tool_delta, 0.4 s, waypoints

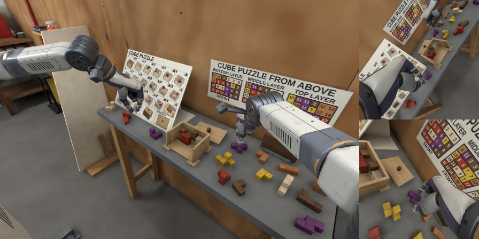R 213 432 483, -1 100 0, 18 0 98, 20, tips 15 23 124, 15 72 125, 6 44 74, -10 40 66, -22 39 59. L -158 332 525, -1 100 2, -91 0 -41, 0, tips 15 -37 125, 16 -57 126, 6 -43 74, -10 -40 66, -21 -39 60. Camera 516, 0 59 81, 100 0 0

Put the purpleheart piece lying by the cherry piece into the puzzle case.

R504535536499500499499t500500500i500500500m500500500r500501500l500500500 L494520492500502490500t500500500i500500500m500500500r500500501l500500500
